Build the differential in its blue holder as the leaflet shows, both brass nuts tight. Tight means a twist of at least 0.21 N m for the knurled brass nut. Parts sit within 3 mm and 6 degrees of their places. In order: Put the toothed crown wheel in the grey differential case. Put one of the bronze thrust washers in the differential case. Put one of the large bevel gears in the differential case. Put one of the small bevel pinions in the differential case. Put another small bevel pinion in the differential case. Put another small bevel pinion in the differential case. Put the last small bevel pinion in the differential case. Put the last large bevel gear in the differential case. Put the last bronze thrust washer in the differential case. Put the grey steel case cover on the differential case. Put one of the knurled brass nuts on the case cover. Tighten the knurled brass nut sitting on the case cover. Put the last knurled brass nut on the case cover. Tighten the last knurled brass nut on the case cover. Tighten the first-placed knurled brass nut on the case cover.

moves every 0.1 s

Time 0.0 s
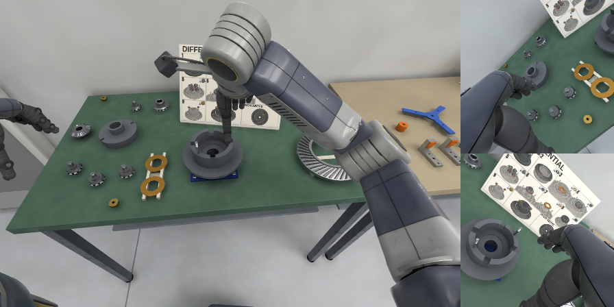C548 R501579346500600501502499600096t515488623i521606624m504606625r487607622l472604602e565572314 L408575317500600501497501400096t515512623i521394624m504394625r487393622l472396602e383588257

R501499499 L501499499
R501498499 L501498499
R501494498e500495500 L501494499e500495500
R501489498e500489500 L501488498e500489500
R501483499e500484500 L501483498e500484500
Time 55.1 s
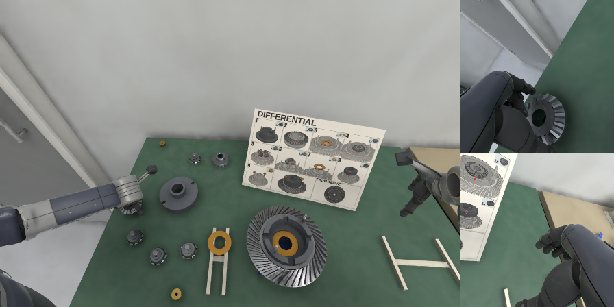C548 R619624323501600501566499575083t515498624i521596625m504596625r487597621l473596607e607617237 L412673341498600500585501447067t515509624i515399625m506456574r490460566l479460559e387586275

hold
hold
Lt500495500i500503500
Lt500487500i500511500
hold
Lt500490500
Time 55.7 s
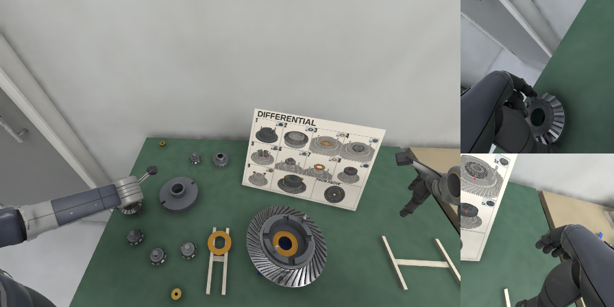C548 R619624323501600501566499575083t515498624i521596625m504596625r487597621l473596607e607617237 L413673341498600500585501447051t515499624i515410626m506456574r490460566l479460559e388586275

L500500499t500498500i500496499
Lt500491501i500503502m500500499r500499499l500500499
Lt500483501i500512502m500500497r500500497l500500497
Lt501478500i501520501r500500497
Lm500500497r500500497
Lt501479499i501519500m500500497r500500497l501499498
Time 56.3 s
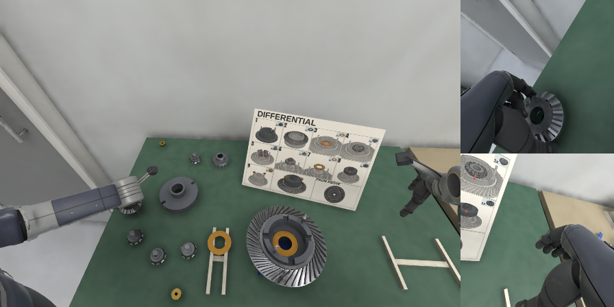C548 R619624323501600501566499575083t515498624i521596625m504596625r487597621l473596607e607617237 L413673341498600500585501447047t515495625i515410627m506456571r490460563l479460556e387587275

L499497499m500500497l501499498
L499488499i501518500m500500497r500500497l501499498
L500476499m500500497r500499497l500500498
L501462498e492479498
L504452496500502500500m500500497r500499498l500500498e491473498
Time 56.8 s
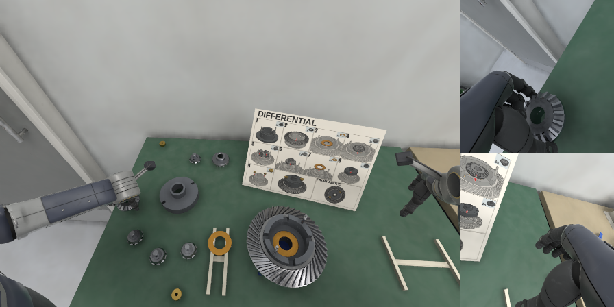C548 R619624322501600501566499575083t515498624i521596625m504596625r487597621l473596607e608617237 L413664341499600500585501447047t515495625i515410627m506456567r490459558l479459553e386582273

L513453495500507500500e493474499
L524462494500513500500m500500497r500499498l500499498e496479501
L533474491500518500500e499483504
L538483488500520500500e501490505
L545486487500524500500m500499499r499498499e503493508
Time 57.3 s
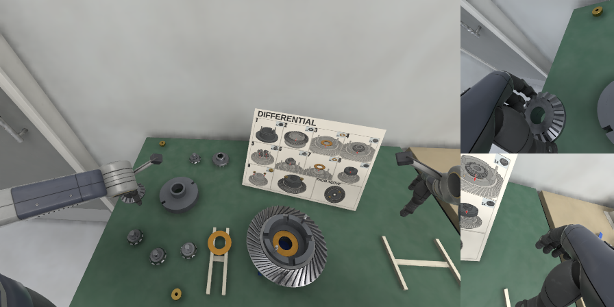C548 R619624323501600501566499575083t515498624i521596625m504596625r487597621l473596607e607617237 L426647337498600501569502428047t515495625i515410627m506456563r490458556l478459551e383572274

L551487486500527500500e505492513
L553486485500528499500e507489516
L552485485500528499500e509490517
R500499499 L552485484500528500500e510491519
L552486482500529500500e513492521
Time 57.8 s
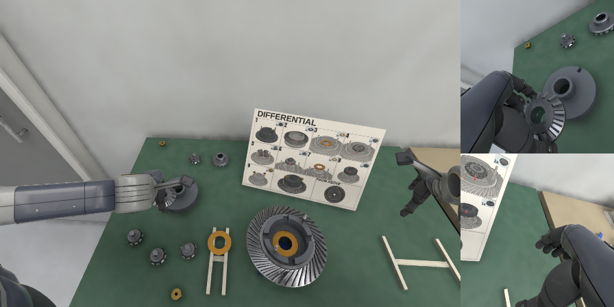C548 R619624323501600501566499575083t515498624i521596625m504596625r487597621l473596607e607617237 L454641330499600501524501403047t515495625i515410627m506455562r490457556l478458551e387567283

L552486482500529499500e515490522
L552485483500528499500e518490524
L552485485500528499500e521491525
L553487485500528499500e525492527
L553486485500528500500e528488527
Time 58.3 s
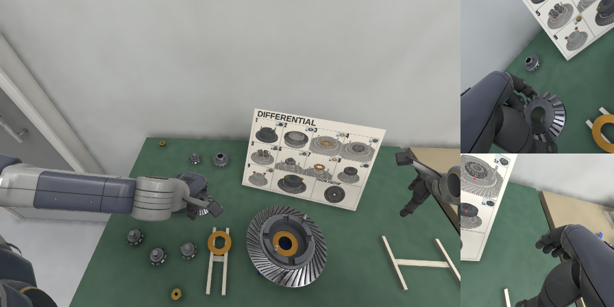C548 R619624323501600501566499575083t515498624i521596625m504596625r487597621l473596607e607617237 L483634322500600501470501405047t515495625i515410627m506455562r490457556l478458551e398562297

L553485485500528500500e530487526
L552486485500528499500e532487523
L552488484500528499500e533490521
L551490484500528499500e536491519
L552492483500529499500e538490518
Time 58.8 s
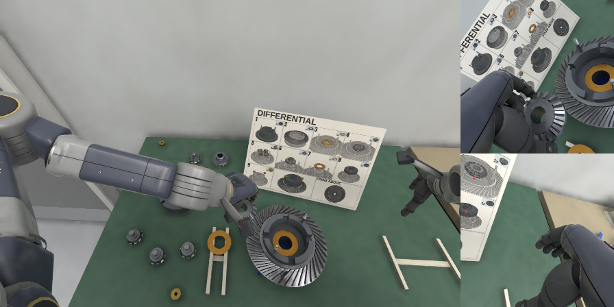C548 R619623323501600501566499575083t515498624i521596625m504596625r487597621l473596607e608616238 L512627314500600501425501433047t515495625i515410627m506455562r490457556l478458551e417555310

L551494485500529499500e540489516
L550497485500528499500e543494513
L549502485500527499500t502479499e543501511
L546509486500526499500e542508509
L530525491500517499500e530517506
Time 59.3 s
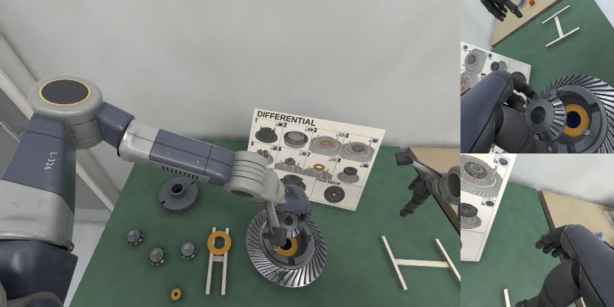C548 R619625323501600501566499575083t515498624i521596625m504596625r487597621l473596607e606617237 L539630307501600501402501480047t515495625i515410627m506455562r490457556l478458551e440555318

L512539496500507499500e517527503
Re503502502 L501539499500502499500e508527501
L498529499e503519500
L497514499500500500500e501509500
hold
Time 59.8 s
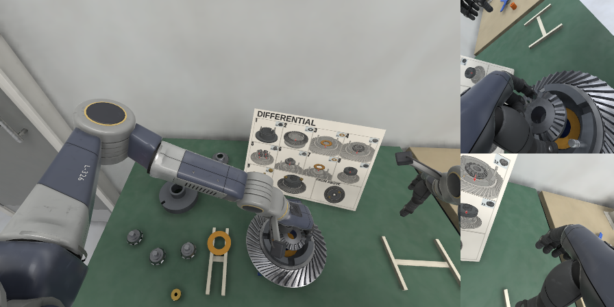C548 R619624323501600501566499575083t515498624i521596625m504596625r487597621l473596607e607617237 L543646306501600501401501488047t516495625i515410627m506455562r490457556l478458551e446565318

L499498499
hold
hold
hold
L498498499
L498498499
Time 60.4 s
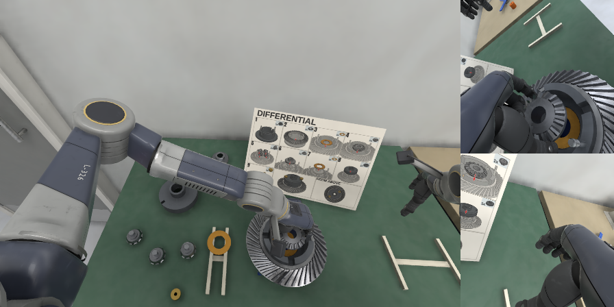C548 R619623323501600501566499575083t515498624i521596625m504596625r487597621l473596607e607616237 L543645306501600501401501487047t516495625i515410627m506455562r490457556l478458551e446565318

hold
hold
L498503501496500500500
L498509503492500500500
L498514504492500499500
